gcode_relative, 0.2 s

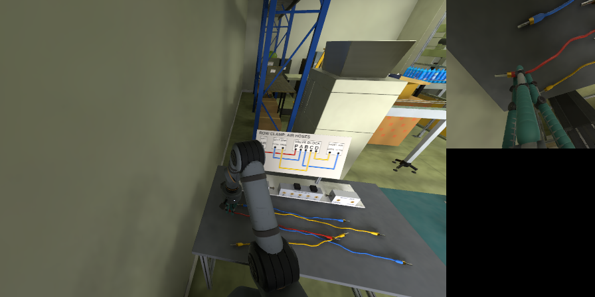R 510 224 75, 0 1 -100, 35 -94 -1, 18. Base. Camera 26 183 856, 80 14 -58, 17 -99 0

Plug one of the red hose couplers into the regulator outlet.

G91 G1 X18.3 Y1.3 Z-0.7 A1.6 B0.7 C-14.1 S10.8
